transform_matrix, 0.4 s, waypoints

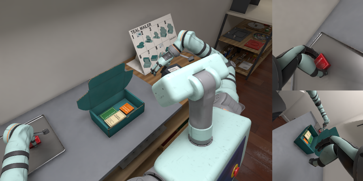R 444 -235 1044, 28 9 -96, 17 98 14, 36, tips 12 15 104, 17 64 105, 4 64 105. L 653 372 866, 1 2 -100, -100 8 -1, 45, tips 13 -10 105, 18 -67 105, 3 -68 105. Base. Camera 23 332 1575, 52 -51 -68, -70 -71 0
right matrix: -0.945 0.168 0.280 0.444 0.199 0.976 0.087 -0.235 -0.259 0.138 -0.956 1.044; gripper: 0.036; thumb: 0.012 0.015 0.104; index: 0.017 0.064 0.105; middle: 0.004 0.064 0.105
left matrix: -0.083 -0.997 0.010 0.653 -0.996 0.083 0.019 0.372 -0.019 -0.009 -1.000 0.866; gripper: 0.045; thumb: 0.013 -0.010 0.105; index: 0.018 -0.067 0.105; middle: 0.003 -0.068 0.105
base: 0.000 0.000 0.000

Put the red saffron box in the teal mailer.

right matrix: -0.945 0.168 0.280 0.444 0.199 0.976 0.086 -0.235 -0.259 0.137 -0.956 1.044
left matrix: -0.083 -0.997 0.012 0.652 -0.996 0.083 0.018 0.371 -0.019 -0.011 -1.000 0.872; gripper: 0.030; thumb: 0.013 -0.024 0.103; index: 0.017 -0.061 0.105; middle: 0.003 -0.063 0.105
